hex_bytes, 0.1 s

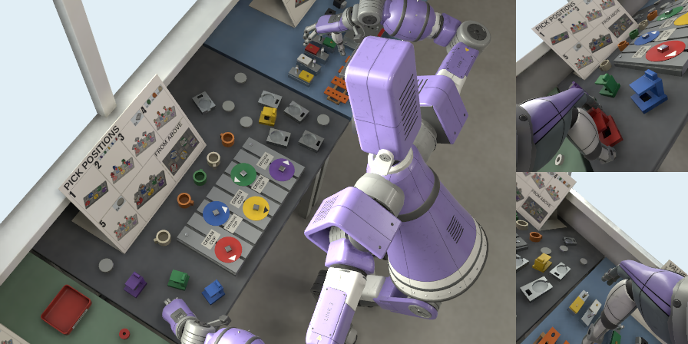R 238 1441 1179, 0 100 0, -93 0 36, 96, tips 15 -12 123, 23 106 124, 6 106 125, -10 40 66. L -159 1606 382, 0 100 0, 63 0 -78, 61, tips 15 -9 124, 23 -85 126, 6 -85 125, -10 -40 66. Base. Camera 1623, 2 89 46, 100 -2 0

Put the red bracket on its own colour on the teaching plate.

8008008008008008000008008008008008008008008008008008008007FF7FF8108008008006DD7FE7BD80080084280080D841800800800800800800800
